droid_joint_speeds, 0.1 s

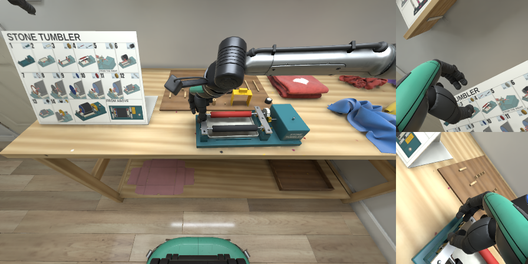R joints 120 35 -101 113 68 -63 63, 528 -1 80, 0 -1 -100, 92 39 -1, 32, tips 23 24 124, 24 70 125, 6 73 125, -10 40 66, -22 39 60. L joints 146 76 -95 114 64 -73 49, 574 337 352, 48 9 -87, -86 -15 -49, 38, tips 15 -20 125, 24 -73 125, 6 -73 125, -10 -40 66, -21 -39 59. Torso joints 143. Base. Head 0 34. Camera 200 1 374, 65 0 -76, 0 -100 0

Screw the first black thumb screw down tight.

[-0.31, 0.17, 0.25, -0.38, 1.18, 0.50, -2.64, 0.66, -0.017, 0.003, -0.002, 0.000, 0.000, 0.000, -0.002, -0.007, 0.010, 0.000, 0.000, 0.000, 0.000, 0.000, 0.000, -0.01, 0.01, -0.01, -0.01, 0.00, 0.02, -0.01, 0.61, 0.000, 0.000, 0.000, 0.000, 0.000, 0.000, 0.000, 0.000, 0.000, 0.000, 0.000, 0.000, 0.000, 0.000, 0.000, 0.001, 0.000, 0.000, 0.00, 0.00, 0.00]
